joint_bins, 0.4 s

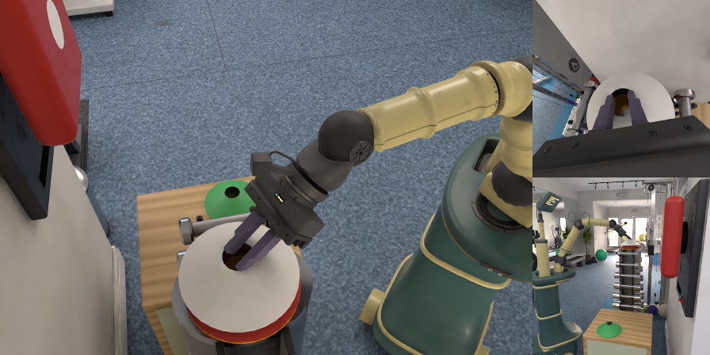R joints 22 24 -15 71 19 37 -18, 645 -338 1258, 69 -33 -64, -43 -90 0, 24. Torso joints 640. Camera 920 -116 1840, -55 -35 -76, -54 84 0

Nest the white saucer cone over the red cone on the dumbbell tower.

128 128 130 138 130 118 125 70 128
